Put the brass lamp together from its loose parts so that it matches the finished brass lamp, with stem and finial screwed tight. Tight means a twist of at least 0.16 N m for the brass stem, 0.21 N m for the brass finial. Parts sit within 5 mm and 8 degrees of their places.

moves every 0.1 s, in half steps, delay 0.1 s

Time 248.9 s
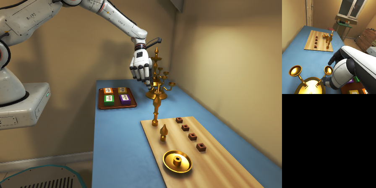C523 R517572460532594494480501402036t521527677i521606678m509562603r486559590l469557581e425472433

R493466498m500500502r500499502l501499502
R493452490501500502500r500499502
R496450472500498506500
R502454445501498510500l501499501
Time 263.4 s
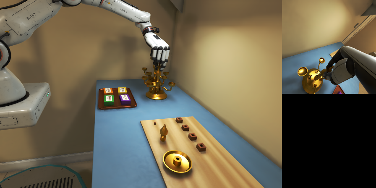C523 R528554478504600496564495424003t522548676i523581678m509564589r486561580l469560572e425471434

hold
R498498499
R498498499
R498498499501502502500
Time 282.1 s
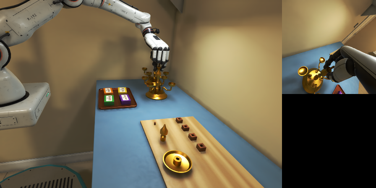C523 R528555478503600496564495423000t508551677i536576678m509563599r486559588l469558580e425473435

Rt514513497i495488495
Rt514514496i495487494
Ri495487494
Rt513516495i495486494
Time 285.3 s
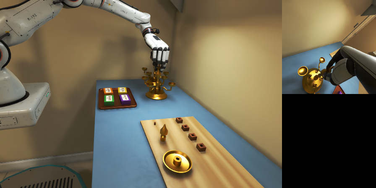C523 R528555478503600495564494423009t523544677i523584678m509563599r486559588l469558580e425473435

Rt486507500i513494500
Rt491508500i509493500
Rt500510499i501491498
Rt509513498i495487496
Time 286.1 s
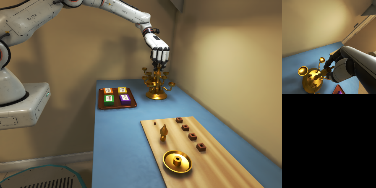C523 R528555478503600496564495423000t511549678i534577678m509563599r486559588l469558580e425473435

Rt513514496i495487495
Rt512515495i494486494
Rt512516495i495486494
Rt511517494i496485494
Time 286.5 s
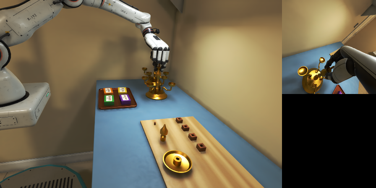C523 R528555478503600495564495423002t517548677i529579678m509563598r486559588l469558580e425473435

Rt510518494i498484494
Ri499484494
Rt502500500i498501500
Rt501497500i498504500
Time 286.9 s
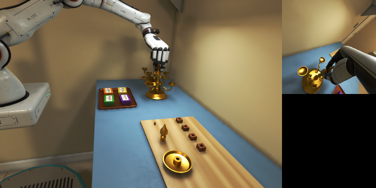C523 R528555478503600495564494423003t523547677i523581678m509563598r486559588l469558580e425473435

Rt500496499i499504499
Rt496498499i504502499
Rt490501500i510499500
Rt486506500i514495500
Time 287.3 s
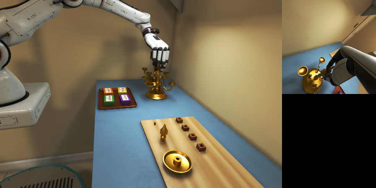C523 R528555478503600495564494423009t522544676i523585678m509563599r486559588l469558580e425473435

Rt487508500i511493500
Rt496509499i504492499
Rt505512499i496489498
Rt512515498i493485496
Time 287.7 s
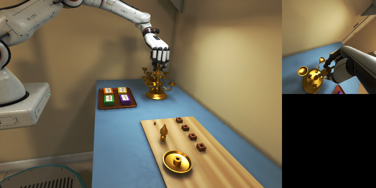C523 R528555478503600496564495423000t507550677i538577678m509563599r486559588l469558580e425473435

Rt515512498i494488496
hold
Rt514513497i495488495
Rt513514496i494487494
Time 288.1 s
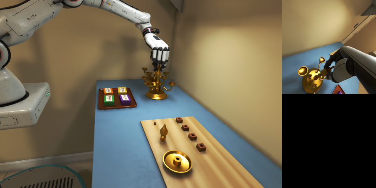C523 R528555478503600495564495423000t511549677i535577679m509563599r486559588l469558580e425473435

Rt513515496i494487494
Rt513516495i495486494
Rt512517495i496485494
Rt512517494i497484494
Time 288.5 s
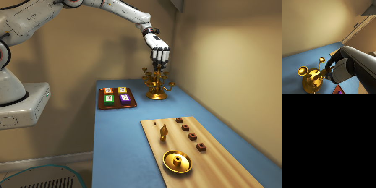C523 R528555478503600495564495423002t517548677i528580679m509563598r486559588l469558580e425473435

Rt510518494
Rt504517494
Rt502510497i501491497
Rt502500499i500501499
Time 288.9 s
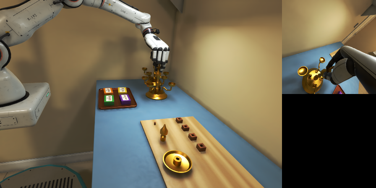C523 R528555478503600495564494423003t522547677i523580678m509563598r486559588l469558580e425473435

Rt502496500i499505500
hold
Rt500498500
Rt499499500i501500500
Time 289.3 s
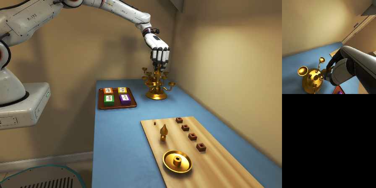C523 R528555478503600495564494423009t523544677i523585678m509563599r486559588l469558580e425473435

hold
R499500498t500501500i500501500
Rt499502500i499502500m500500503r500499502l500499502
Rm499500503r500498505l501498504
Ri499499500m499499507l501498505
Rt499505500i500495500
hold
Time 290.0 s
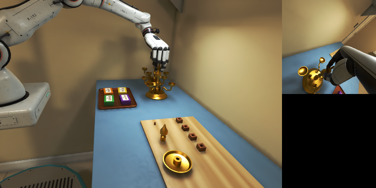C523 R528554478503600495564494423008t522545677i522586678m509562602r486557593l470556584e425473435

R499500496t500501500i500499500m500500501
Rt501506498i501494498m500500499r500500499l500500499
Rt501511496i502489496m500500495r500500496l501500496
Ri501491497
Rt500510497m500500495r500500496l501501496
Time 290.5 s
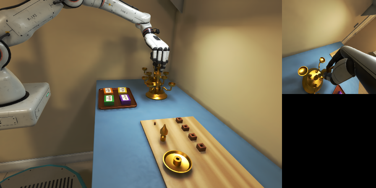C523 R528555478503600495564495423004t522547676i523582678m509562604r486557592l470556583e425473435

Rm500500495r500500496l501501496
Rr500500496
Rm500500496r500501496l500501497
Rm500500496r499501496l500501497
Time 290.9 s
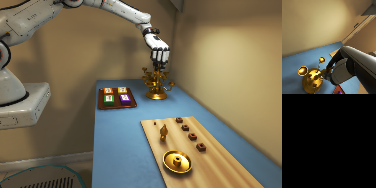C523 R528555478503600496564495423004t522547676i523581677m509563598r486557586l470557578e425473435

hold
Rm500500496r499501497l500501497
hold
Rt501509498i501493498m500500496r500502498l500501498
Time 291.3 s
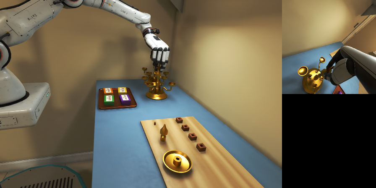C523 R528555478503600495564495423004t522547676i523581678m509563594r486558582l469558575e425473435

Rt501506499i501496499m500500496
Rm500500498r500502499
hold
hold
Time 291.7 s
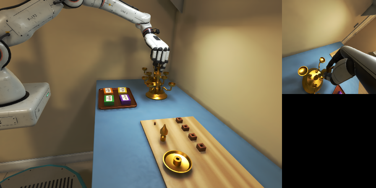C523 R528555478503600495564495423005t522547676i523582678m509564590r486560580l469559573e425473435

Rt501512497i502488496m500500501r500499501l500500501
Rt500498500i500502500m500500503r500499503l500499502
Rt499495500i501505500m500500504r500499503l501499503
Rt495496500i505504500m500500504r500500503l501499503
Rt489501500i510500500r500500503
Rt486506500i513495500m500499502l500500502
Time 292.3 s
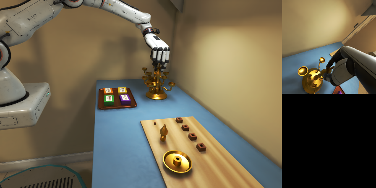C523 R528555478503600495564494423010t518543676i527586678m509564594r486559584l469558576e425473435

Rt488507500i510493500m500499502r500499502
Rt497509499i503492499m500500502r500499502l501500502
Rt507512499i496488497m500500502
Rt512515498i493485496r500500501
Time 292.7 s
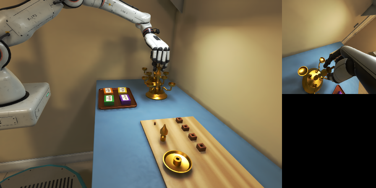C523 R528555478503600495564495423000t506551676i538577677m509563597r486558587l469558579e425473435

Rt514511499i494490497r500500501
Rm500500501
Rt514511497i495490495l500500501
Ri495489495
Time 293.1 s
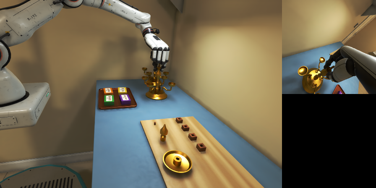C523 R528555478503600495564495423000t510550678i534577678m509563598r486558588l470558579e425473435

Rt513513496i494488495m500500501r500500501
Rt513514495i494488494
Rt512515495
Rt511516495i497486495
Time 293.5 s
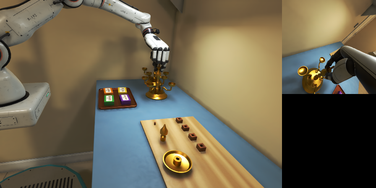C523 R528555478503600495564495423002t518548677i527580678m509563598r486558589l469558580e425473435

hold
Rt504499500i497502501
Rt502496500i498504500
Rt502495500i499505500
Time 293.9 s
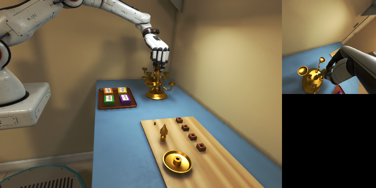C523 R528555478503600495564494423005t522546677i523582678m509563599r486558589l469558580e425473435

Rt498497499i502504499
Rt491500500i509501500
Rt485504500i513497500
Rt485508500i513493500
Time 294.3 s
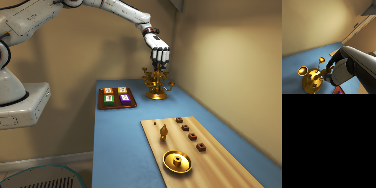C523 R528555478503600495564494423010t519543676i526586678m509563599r486558589l469558580e425473435

Rt493509500i507492500
Rt503511499i499490498
Rt510514498i493486496
Rt513515497i493486495
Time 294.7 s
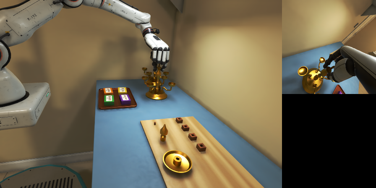C523 R528555478503600495564495423000t507551677i537576677m509563599r486558589l469558580e425473435

Rt514510498i495490496m500500501
Rt514511498i495490496
Rt514512497i495490495
Rt513513496i494489495
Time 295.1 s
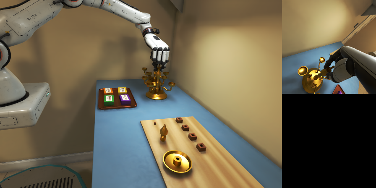C523 R528555478503600495564495423000t511550677i534577678m509563600r486558589l469558580e425473435

Rt513514495
Rt512515495i495487495
Rt511516495i496487495
Rt510517495
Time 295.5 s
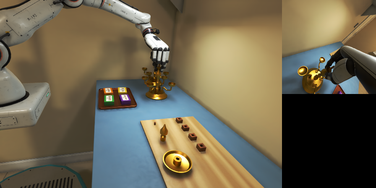C523 R528555478503600495564494423002t517548677i528579678m509563600r486558589l469558580e425473435

Ri499486495
Rt503498500i498503500
Rt502495500i498506500
Rt500495500i500506500
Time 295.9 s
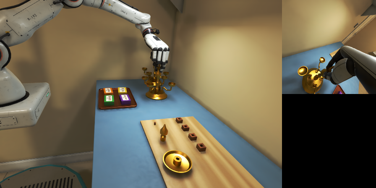C523 R528555478503600495564494423005t523546677i523582678m509563600r486558589l469558580e425473435

Rt494498500i506503500
Rt487502499i512498500
Rt485507499i514494500
Rt489508500i509492500
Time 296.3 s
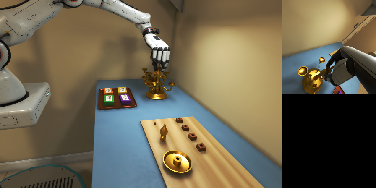C523 R528555478503600495564494423008t513545676i532584678m509563600r486558589l469558580e425473435

Rt499509500i502491499
Rt507512499i495487497
Rt512515497i493486495
Rt514511498i494490496
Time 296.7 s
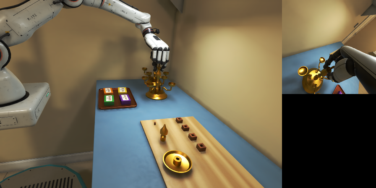C523 R528555478503600495564495423000t507551677i536576678m509563600r486558589l469558580e425473435

Rt514511498
Rt513512498i495490496
Rt513513497i495489495
Rt513514496i494488495
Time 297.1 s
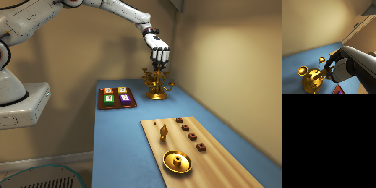C523 R528555478503600495564495423000t511550677i533578678m509563600r486558589l469558580e425473435

Rt513514495i495487494
Rt512515494i496486494
Rt511516494i498486494
Ri499486495
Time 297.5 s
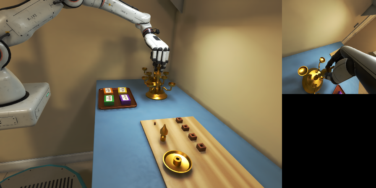C523 R528555478503600495564494423002t520548676i525580678m509563600r486558589l469558580e425473435

Rt503499500i498502500
Rt502496500i499506500
Rt501495500i499506500
Rt496497500i503504500
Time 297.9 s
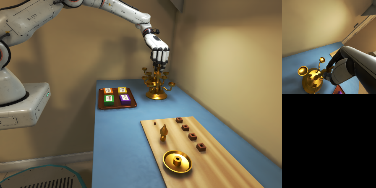C523 R528555478503600495564494423008t523545676i523584677m509563600r486558589l469558580e425473435

Rt489501500i509500500
Rt485505500i514495500
Rt486508500i512492500
Rt494509500i505492500
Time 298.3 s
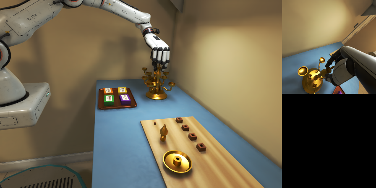C523 R528555478503600495564494423008t512545677i533585678m509563600r486558589l469558580e425473435

Rt504511499i497489498
Rt511514498i493486496
Rt515511498
Ri495490496
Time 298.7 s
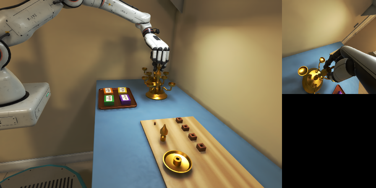C523 R528555478503600495564495423000t507551677i536576678m509563600r486558589l469558580e425473435

Rt514511498
Rt513512497i495489495
Rt513513496i494489495
Rt514514495i494488494
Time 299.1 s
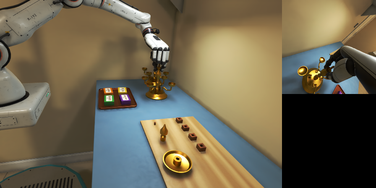C523 R528555478503600495564495423000t512549677i533578678m509563600r486558589l469558580e425473435

Rt513515495i495487494
Rt512516495i497486495
Ri498486495
Rt504499500i497502501
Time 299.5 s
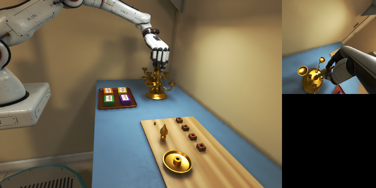C523 R528555478503600495564494423003t520548677i525581678m509563600r486558589l469558580e425473435

Rt502497500i498504500
Rt502495500i499505500
Rt499497499i501504499
Rt492499500i507502500
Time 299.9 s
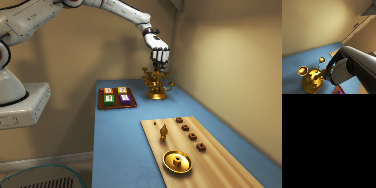C523 R528555478503600495564494423009t523544677i522585678m509563600r486558589l469558580e425473435

Rt486504500i513497500
Rt485507500i514493500
Rt491508500i508492500
Rt500510499i500491498
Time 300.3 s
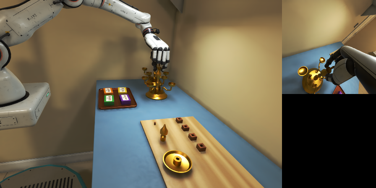C523 R528555478503600495564495423003t507548677i538581678m509563600r486558589l469558580e425473435

Rt509513498i494487496
Rt512516497i493486495
Rt514511499i495490497
Rt514511498
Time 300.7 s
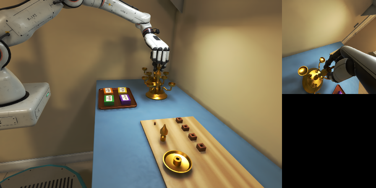C523 R528555478503600495564495423000t508551677i535576678m509563600r486558589l469558580e425473435

Rt514512497i495489495
Rt513513496i494488495
Rt513514495i494488494
Rt513515495i495487494
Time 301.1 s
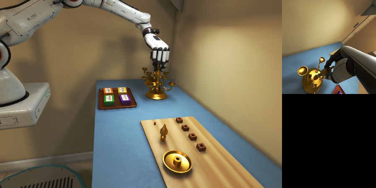C523 R528555478503600495564495423001t513549677i532578678m509563600r486558589l469558580e425473435

Rt512516495i496487495
Rt511516495i497486495
Rt509517495
Rt503498500i498503500
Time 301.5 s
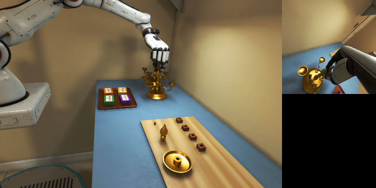C523 R528555478503600495564494423003t521548677i523581678m509563600r486558589l469558580e425473435

Rt502495500i499506500
Rt501495500
Rt495497500i505503500
Rt488502499i511499500
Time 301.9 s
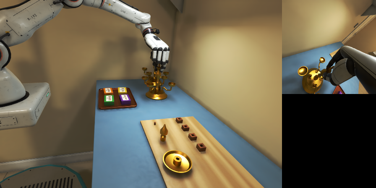C523 R528555478503600495564494423010t523543677i523585678m509563600r486558589l469558580e425473435

Rt484506499i514495500
Rt487508500i511493500
Rt496509500i503491499
Rt506512499i496488497
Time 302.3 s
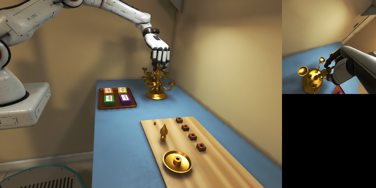C523 R528555478503600495564495423003t507548676i538581678m509563600r486558589l469558580e425473435

Rt512515498i493485496
Rt515511499i495489497
Ri495490496
Rt514512497i494489495
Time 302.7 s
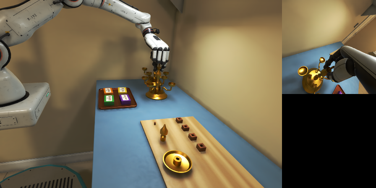C523 R528555478503600495564495423000t509550677i536576678m509563600r486558589l469558580e425473435

Rt514513496
Ri494488494
Rt513515495i494488494
Rt513516495
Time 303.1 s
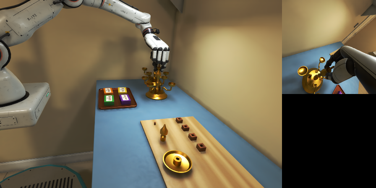C523 R528555478503600495564495423001t514548677i531579678m509563600r486558589l469558580e425473435

Rt512516495i497486495
hold
Rt503499499i497502500
Rt502496499i498504500
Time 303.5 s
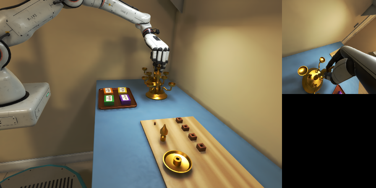C523 R528555478503600495564494423003t522548677i523581678m509563600r486558589l469558580e425473435

Rt502495500i499505500
Rt498497500i502504500
Rt490500500i508501500
Rt485504500i513496500
